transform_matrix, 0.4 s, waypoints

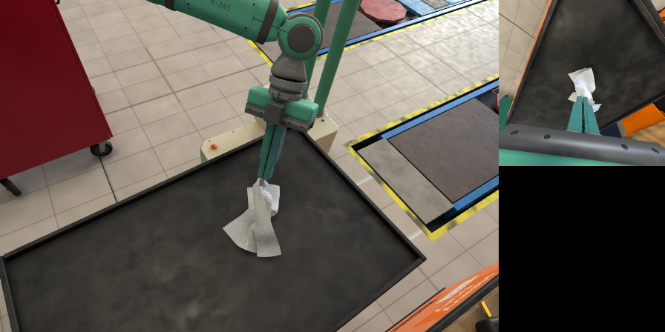R 255 593 1020, 34 32 -88, -53 84 10, 2. Camera 506 898 1583, -33 -48 -81, -87 50 6
matrix: -0.778 -0.527 0.343 0.255 -0.433 0.844 0.316 0.593 -0.456 0.097 -0.885 1.020; gripper: 0.002

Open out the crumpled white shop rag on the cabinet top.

matrix: -0.968 -0.138 0.212 0.227 -0.065 0.946 0.318 0.605 -0.244 0.294 -0.924 1.084; gripper: 0.003
